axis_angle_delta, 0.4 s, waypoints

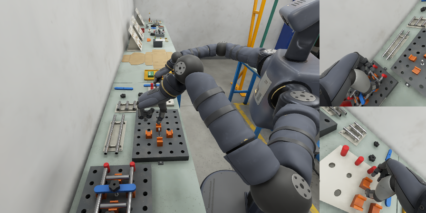R 657 -254 929, 0 0 -100, 93 36 0, 23, tips 15 20 124, 15 74 126, 6 43 74, -10 40 66, -22 39 60. L 503 345 1136, 0 0 -100, -100 0 0, 17, tips 15 -25 125, 15 -69 125, 7 -43 75, -10 -40 66, -22 -39 60. Base. Camera 345 775 1504, 24 -79 -57, -95 -30 1

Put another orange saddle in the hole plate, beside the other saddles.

right position: 0.0 0.1 -1.4; rotation: -0.14 -0.19 -0.97 0.5; gripper: 2.3; thumb: 0.0 0.1 0.0; index: 0.0 0.0 0.0; middle: 0.0 0.0 0.0; ring: 0.0 0.0 -0.1; little: 0.0 0.0 0.0
left position: 0.0 0.0 0.0; gripper: 1.6; thumb: 0.0 0.0 0.0; index: 0.0 0.0 0.0; middle: 0.0 0.0 0.0; ring: 0.0 0.0 0.1; little: 0.0 0.0 0.0
